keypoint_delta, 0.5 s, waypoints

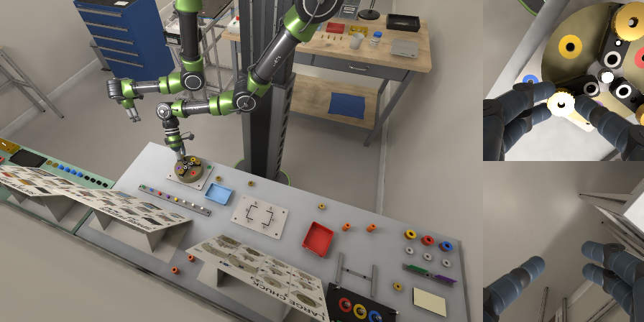R -605 846 915, 1 100 0, 34 0 -94, 34, tips 0 -26 146, 12 25 147, -12 25 146. L -325 868 654, -1 100 0, 18 1 -98, 18, tips 0 18 145, 12 -16 146, -12 -17 146. Base. Camera 1808, -4 81 58, 100 4 0

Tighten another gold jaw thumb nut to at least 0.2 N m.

R500500500498500504502500496t500499500i500500500m500499500 L501500501502500482497500516t500508500i500490500m500491500 B500500500
